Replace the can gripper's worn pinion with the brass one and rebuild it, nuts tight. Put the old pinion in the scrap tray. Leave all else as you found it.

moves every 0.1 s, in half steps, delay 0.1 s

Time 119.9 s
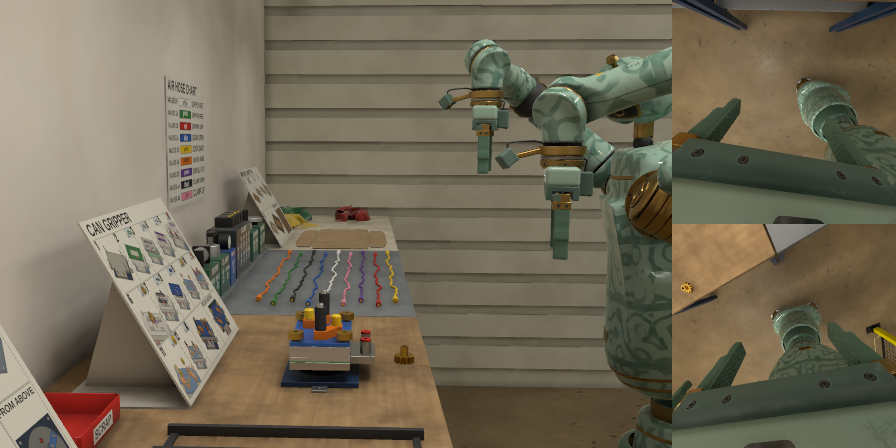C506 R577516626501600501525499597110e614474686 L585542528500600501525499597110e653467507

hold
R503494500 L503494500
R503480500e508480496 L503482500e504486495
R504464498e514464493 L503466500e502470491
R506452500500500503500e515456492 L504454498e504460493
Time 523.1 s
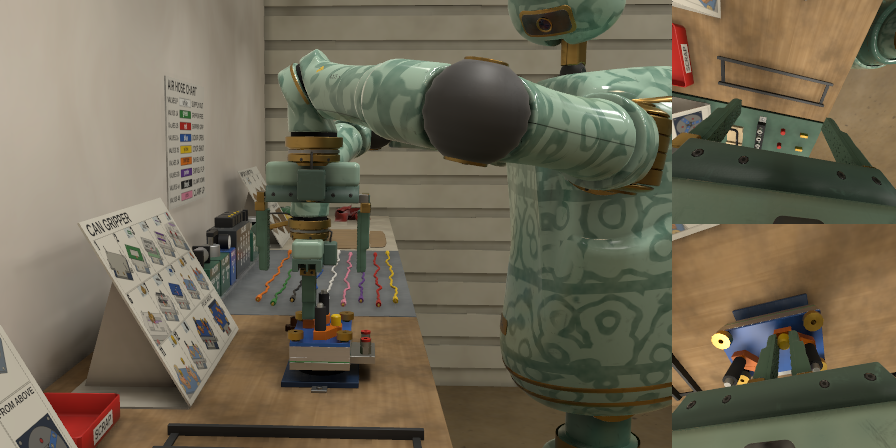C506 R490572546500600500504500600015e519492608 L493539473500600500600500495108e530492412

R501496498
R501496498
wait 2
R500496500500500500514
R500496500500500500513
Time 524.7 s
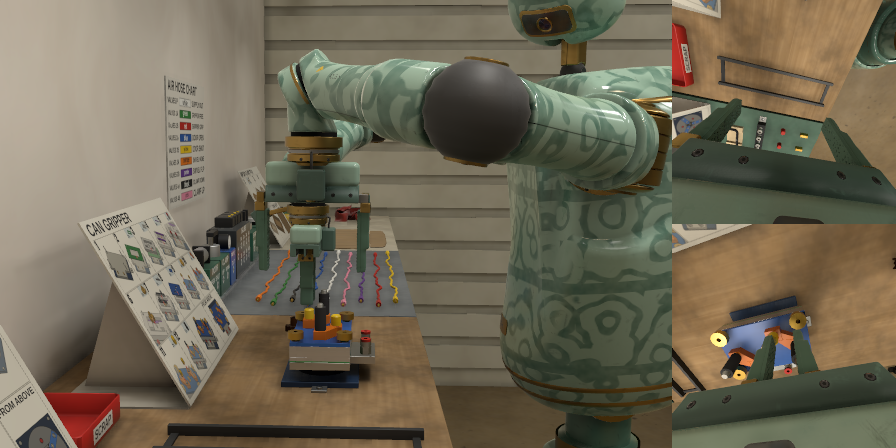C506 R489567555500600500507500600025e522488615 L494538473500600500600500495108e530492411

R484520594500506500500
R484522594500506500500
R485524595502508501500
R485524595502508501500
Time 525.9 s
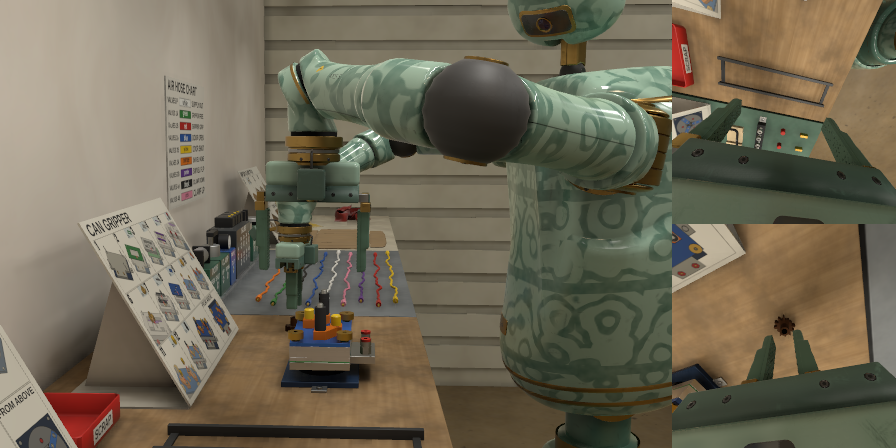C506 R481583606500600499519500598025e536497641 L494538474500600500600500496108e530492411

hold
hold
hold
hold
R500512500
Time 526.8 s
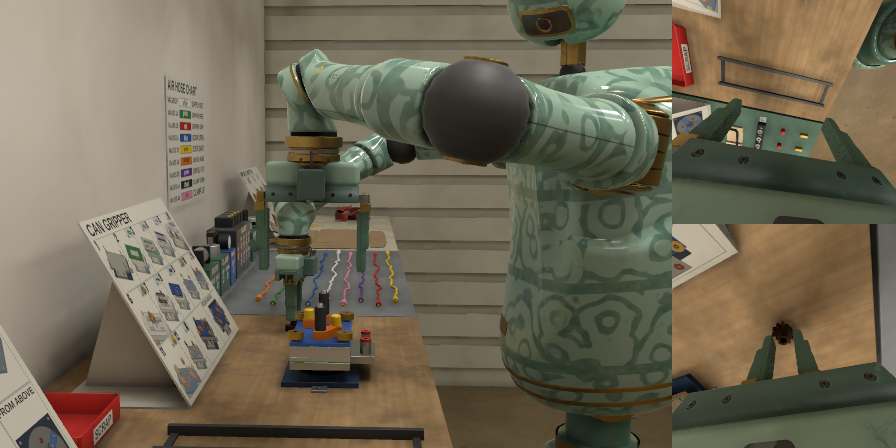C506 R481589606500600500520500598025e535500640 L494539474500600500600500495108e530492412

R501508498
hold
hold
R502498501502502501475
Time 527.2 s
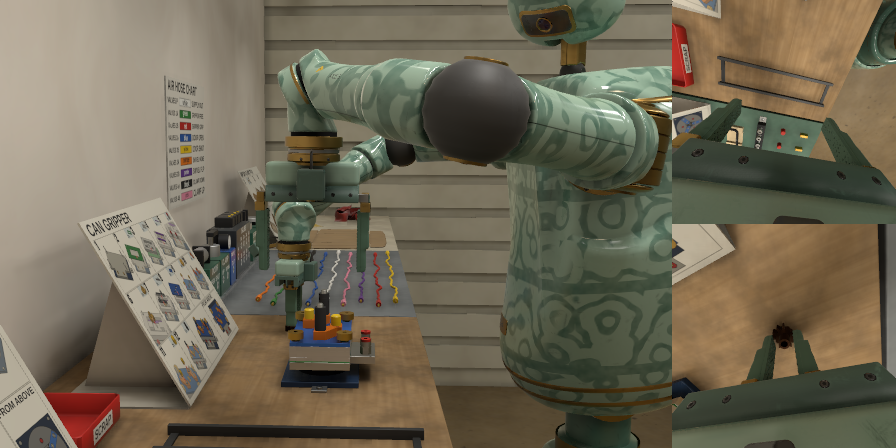C506 R481590606500600500520500598025e535501640 L494538474500600500600500495108e530492412

hold
R500498500500500500500
hold
hold
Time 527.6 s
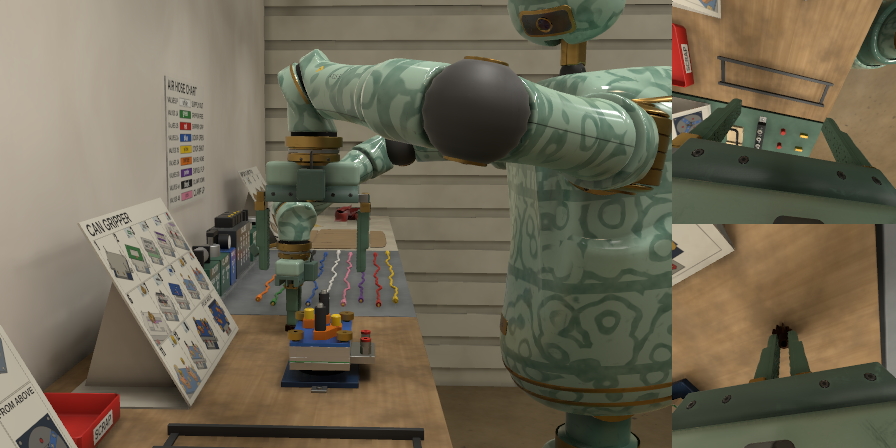C506 R481590606500600500520500598013e535501640 L494538474500600500600500495108e530492412

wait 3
R502482501
R501462498
R499434489500506500500
R494414476500514500500
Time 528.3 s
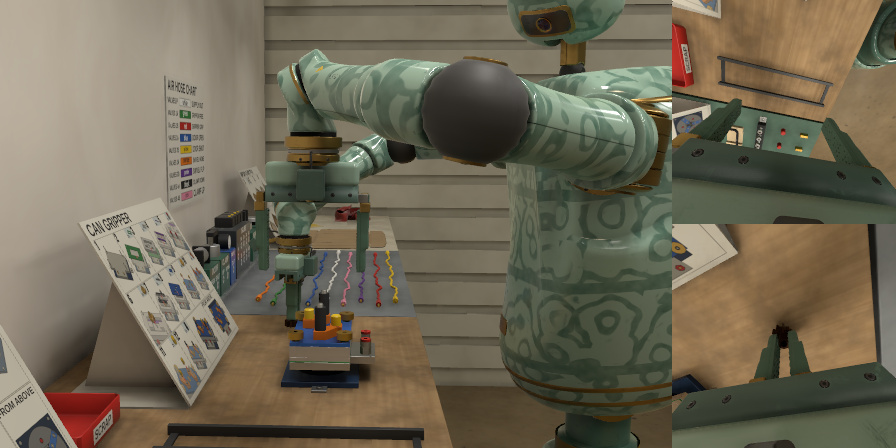C506 R481584606500600500521500598013e536496641 L494539474500600500600500495108e530492412

R488410461498524499500
R484418450498530499500
R486438457500526500500
R490458471500518500500
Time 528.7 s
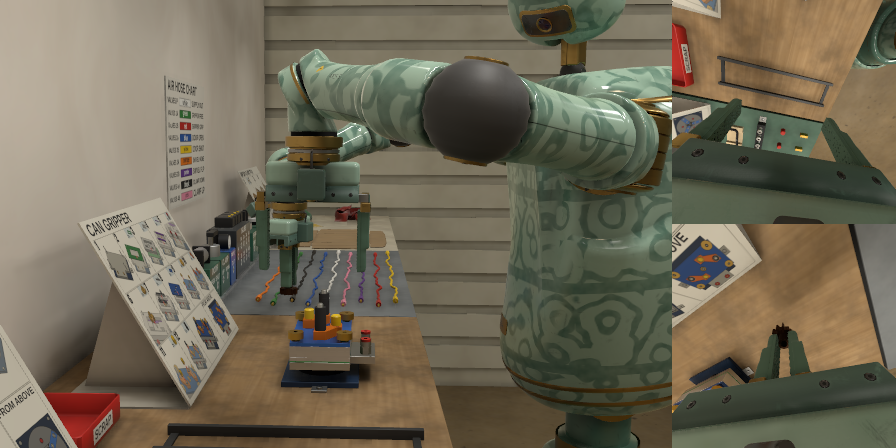C506 R478566597500600500538500592013e534488637 L494539473500600500600500496108e530492412

R496478486500510500500
hold
hold
hold
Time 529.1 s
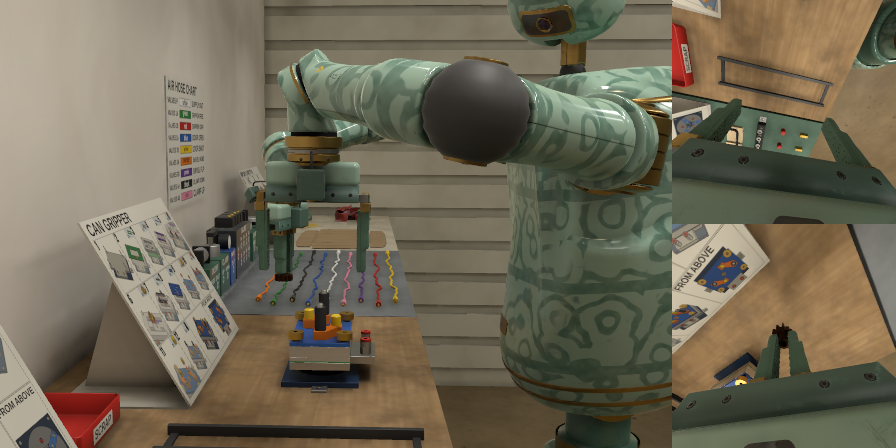C506 R477562594500600500544500590013e533487636 L494539474500600500600500495108e530492412

hold
B500501503
B502503512
B504505524
B505508536
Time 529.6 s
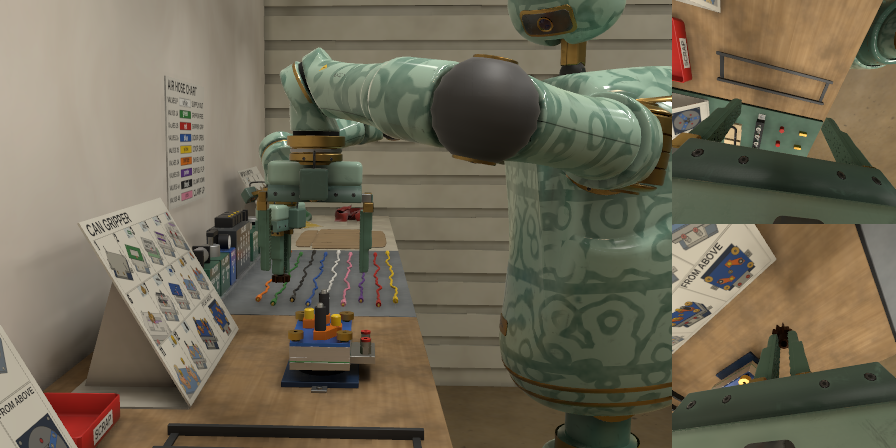C506 R474562589500600500541500591013e528487632 L495538469500600500600500499108e534492408

B507511548
B508513558
R500498497 B509514565
B510515570
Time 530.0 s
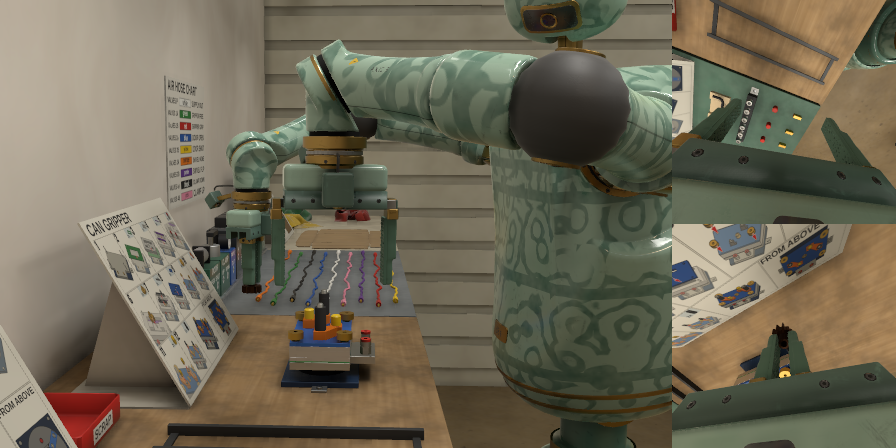C506 R461562560500600500525500597013e507487612 L503538445500600500599500516108e552492392

B510517573
B511517575
B511516574
B510516570
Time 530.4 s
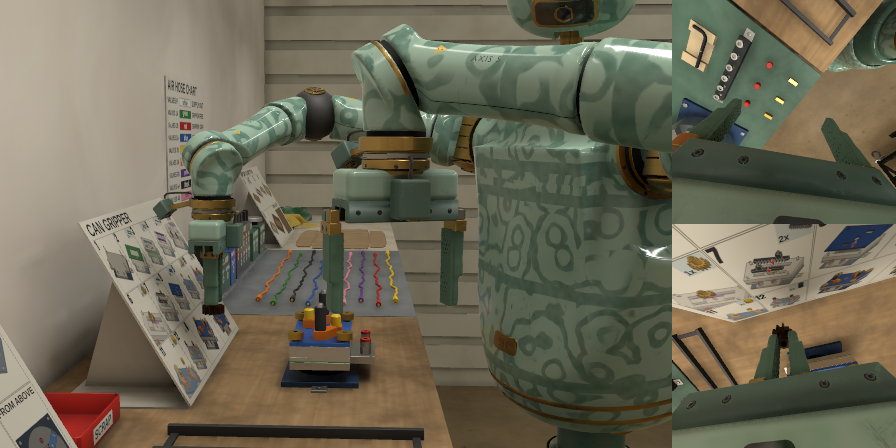C506 R452562520500600500502500600013e486487581 L519539417500600500592500538108e578492377

B509515563
B508512555
B506510545
B505508534
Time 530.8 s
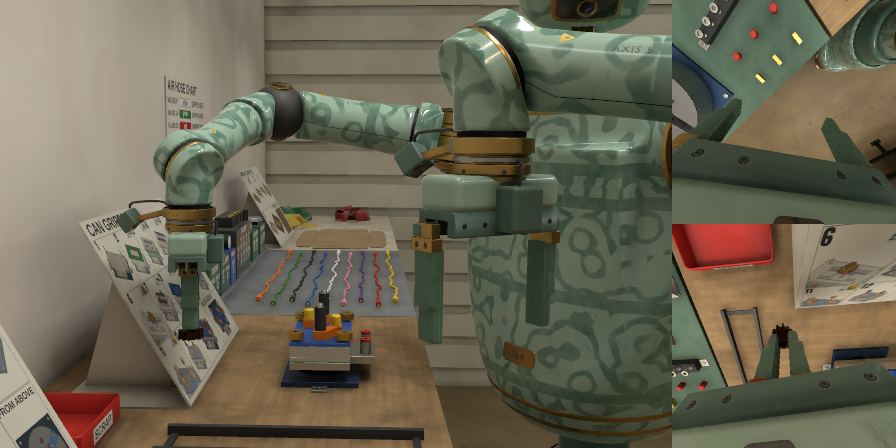C506 R452562489500600500485500599013e475487555 L535539399500600500585500553108e601492369

B503505521
B501502509
hold
hold
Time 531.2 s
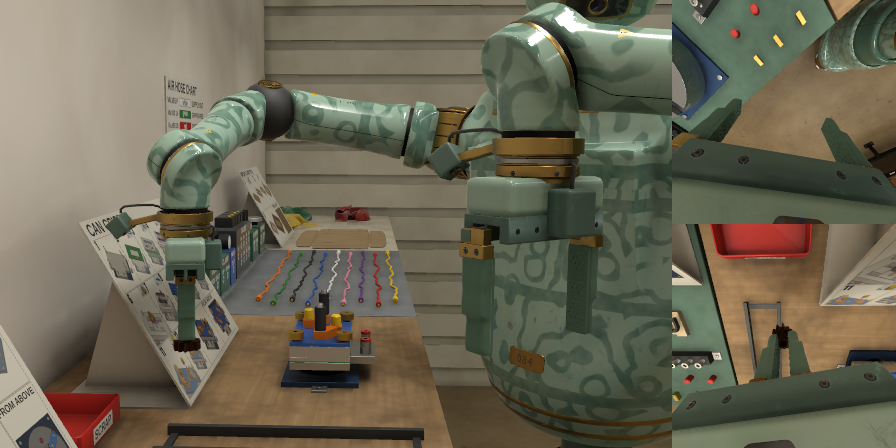C506 R453562482500600500481500598013e473487548 L539538395500600500582500557108e606492368

hold
hold
hold
hold
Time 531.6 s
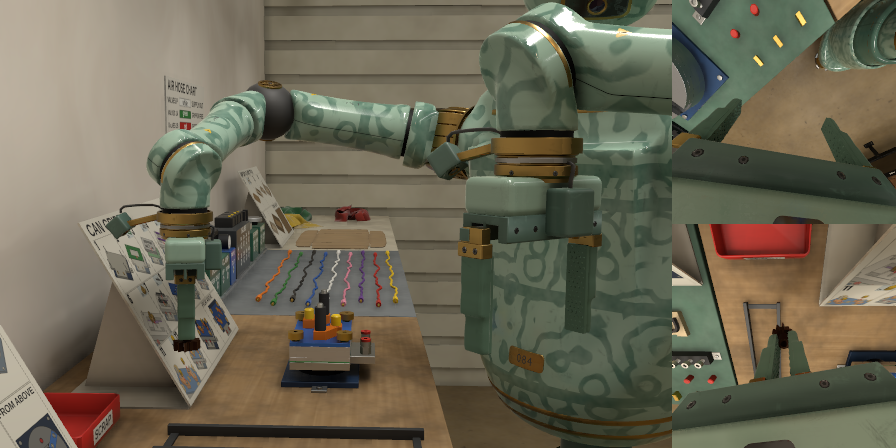C506 R453562482500600500481500598013e473487549 L539539395500600500582500557108e606492368

R489504501500502500500
R474512499499504502500
R452524498499508504500
R430532499499512507500
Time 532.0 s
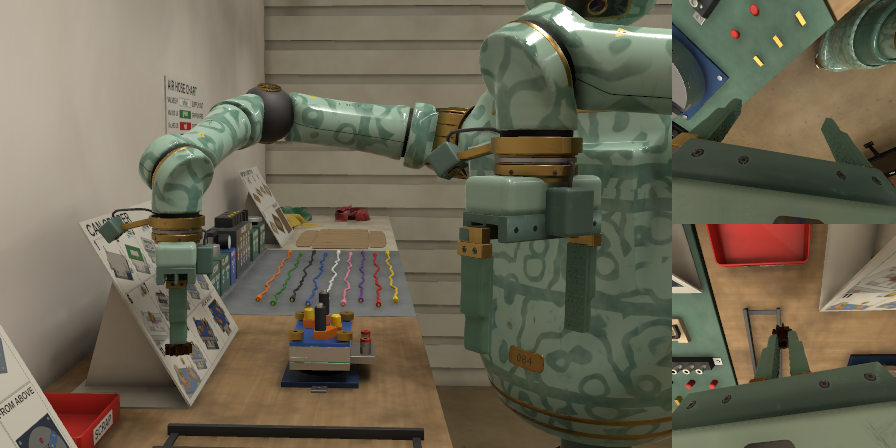C506 R447565482499600500485500599013e473489547 L539538396500600500583500557108e606492368

R422536500498514509500
R419538500498516509500
R420538498496514507500
R425534499498510506500
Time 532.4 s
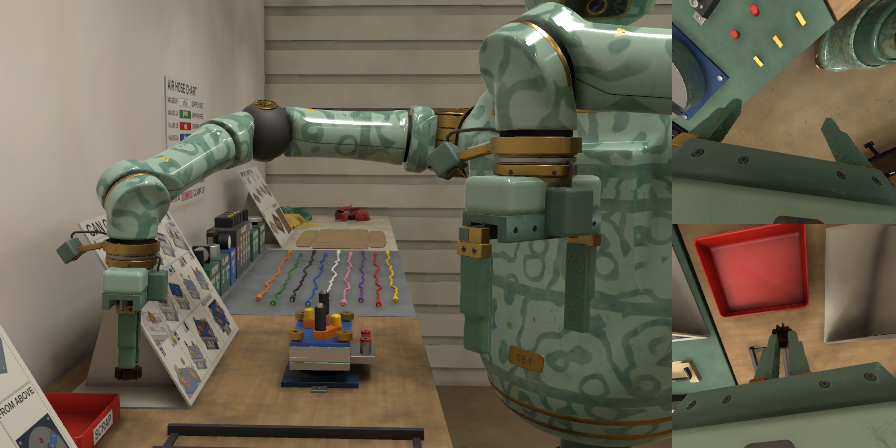C506 R429574482494600499496501600013e472497539 L539538396500600500583500557108e606492368

R443526499499506504500
R466516500
R484506500
hold
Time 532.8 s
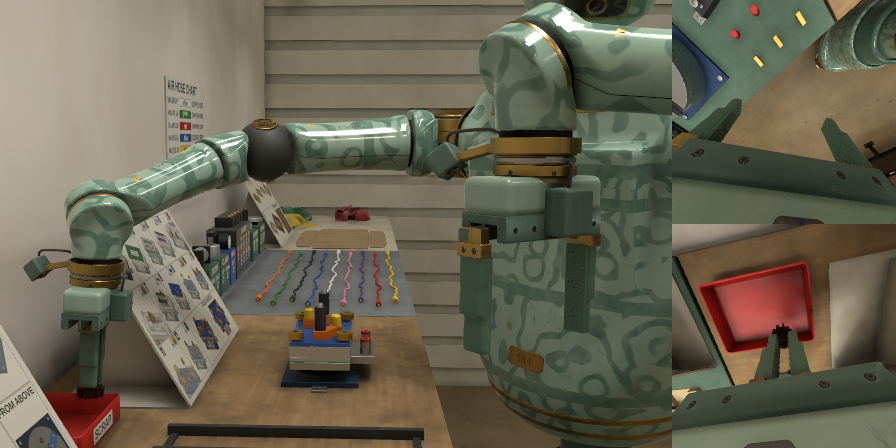C506 R421578482493600499498501600013e474503532 L539539396500600500583500556108e606492368

R500498500
hold
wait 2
R501508496
R499522492
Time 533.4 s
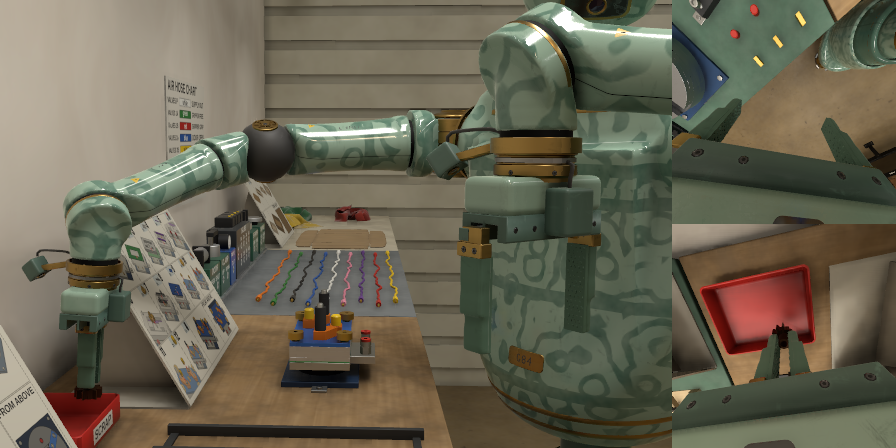C506 R420578482492600499498501600013e474503531 L539538396500600500583500557108e606492368

R498536490500500503500
R498542493
R500534497
R502522501
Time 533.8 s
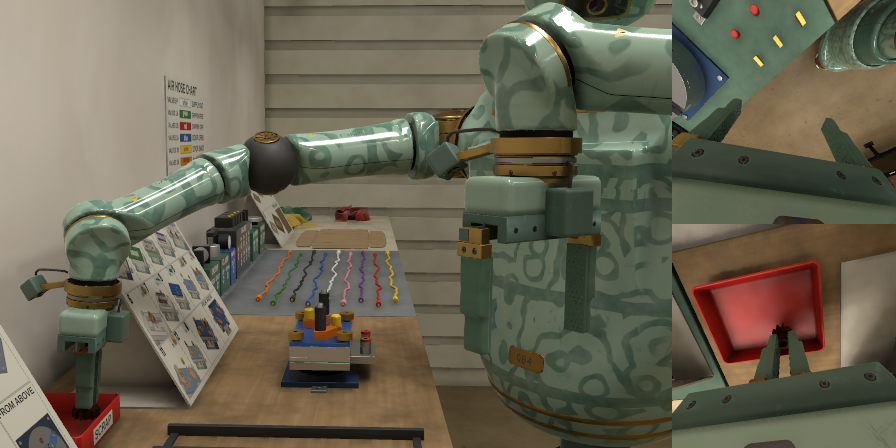C506 R420587480492600499498501600013e475509527 L539539396500600500582500557108e606492368

R502510501
R500502500
hold
R500502500500500500515
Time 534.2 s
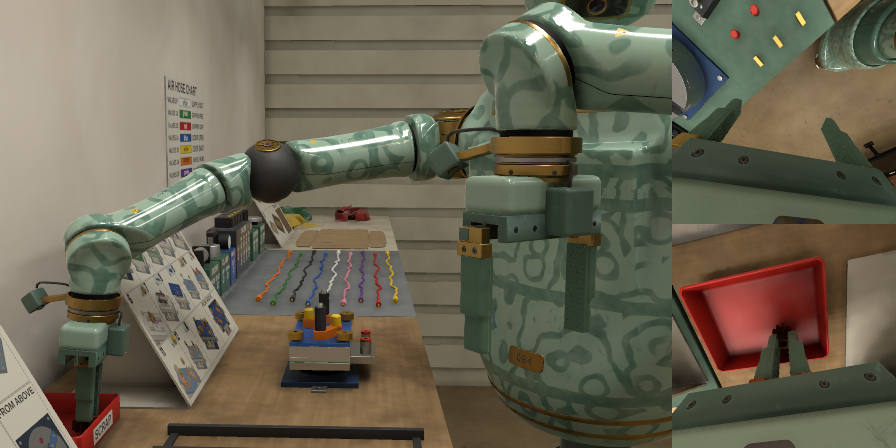C506 R420589480491600499498501600013e475510527 L539538396500600500583500556108e606492368

hold
R502500501
hold
hold
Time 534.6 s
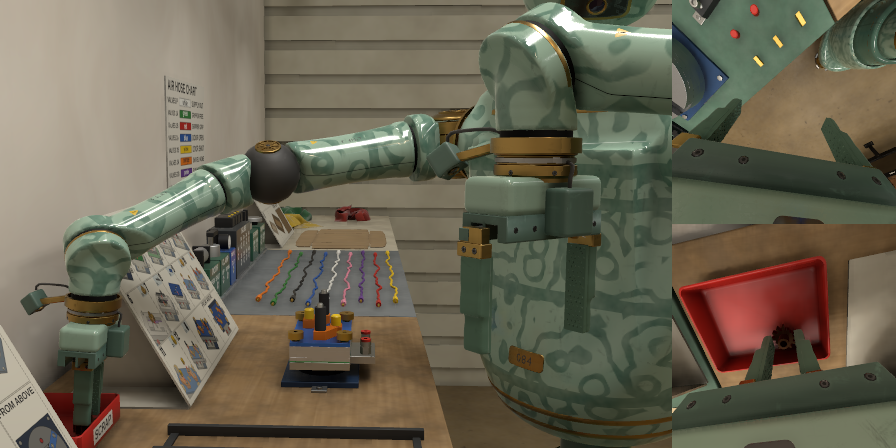C506 R420589480491600499498501600028e475510527 L539539396500600500583500557108e606492368

hold
R500486500
R502470501
R508450506
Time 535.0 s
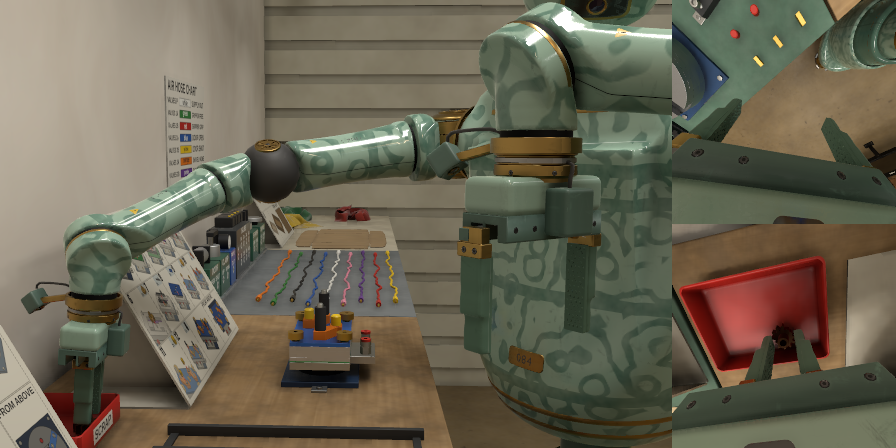C506 R420587480491600499498501600028e475508528 L539539395500600500583500557108e606492368

R518436513
R545438509500496497500
R573450504501490493540
R587456502502488491540
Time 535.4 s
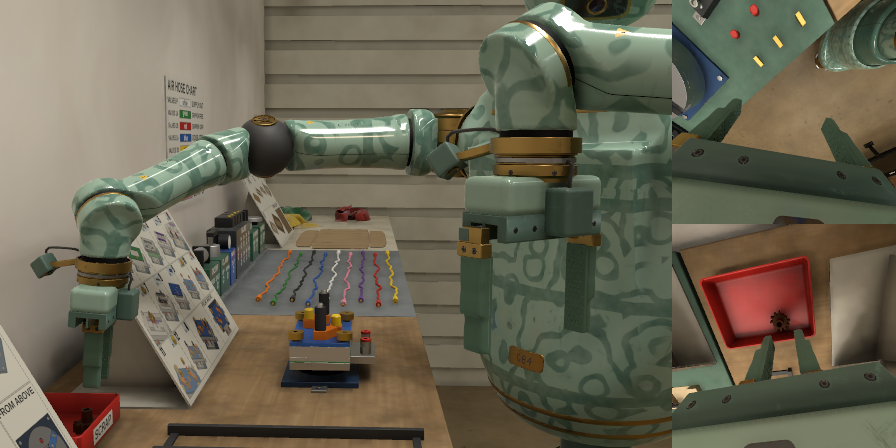C506 R427575481492600498496501600029e472497539 L539538396500600500583500557108e606492368

R587458502504486493540
R584458503502484491540
R581460503502486491527
R563470503502490494500
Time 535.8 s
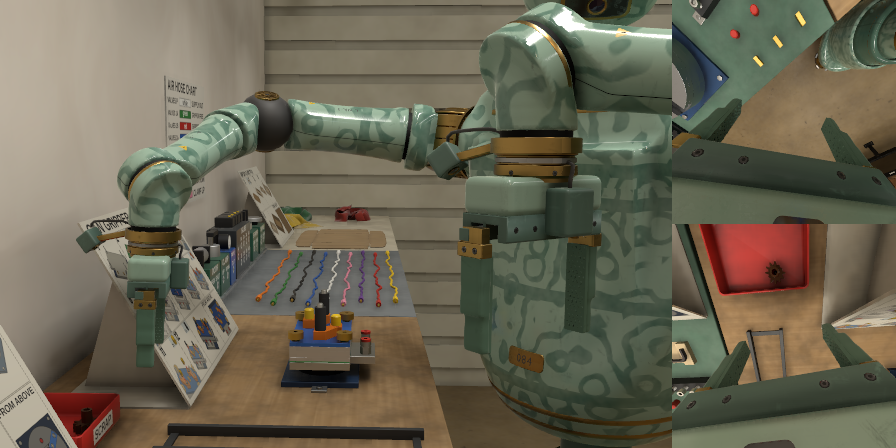C506 R446566482497600499485500599110e473489547 L539539396500600500583500557108e606492368

R541482501501494496500
R518492500
hold
R502500501
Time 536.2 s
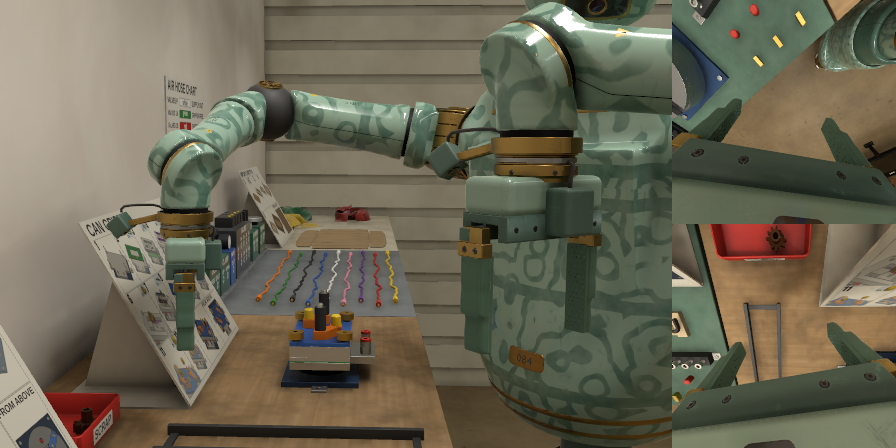C506 R453562482499600500481500598110e473487549 L539539396500600500582500557108e606492368

hold
hold
hold
hold
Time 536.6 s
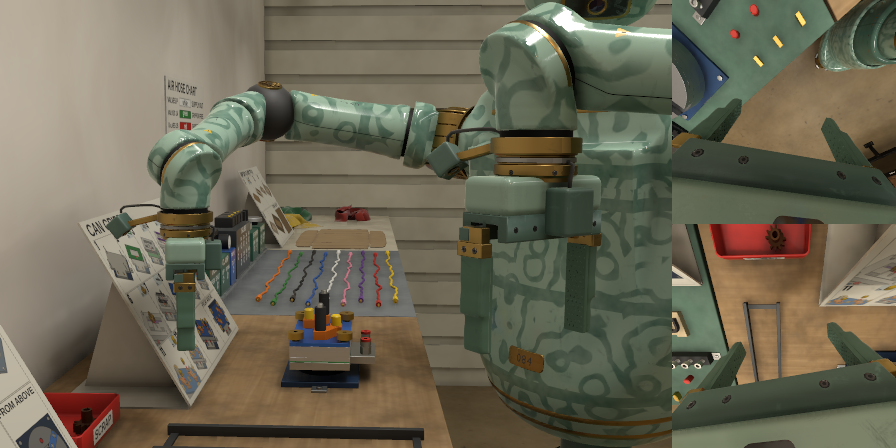C506 R453562482500600500481500598110e473487549 L539538396500600500583500557108e606492368

hold
hold
hold
hold
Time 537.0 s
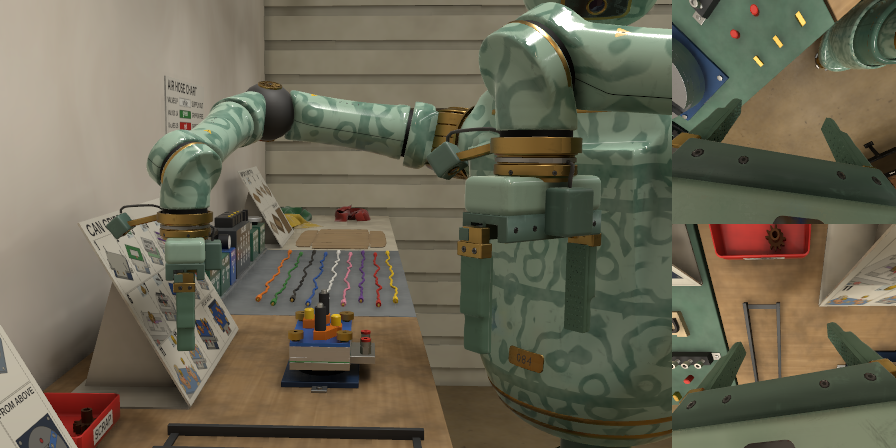C506 R453562482500600500481500598110e473487549 L539538396500600500583500557108e606492368

done
